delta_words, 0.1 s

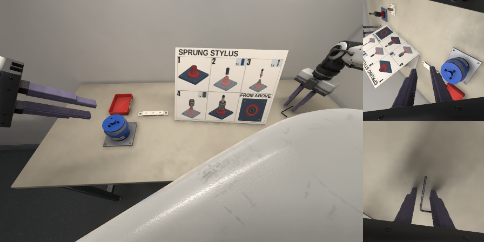R 544 467 443, -6 100 -3, 47 0 -88, 30. L -252 257 233, 61 71 36, -61 71 -36, 30. Base. Head -30 53. Camera 488, 0 80 60, 100 0 0

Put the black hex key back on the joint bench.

R up 31 away 1 L right 0 B500500500 E500500
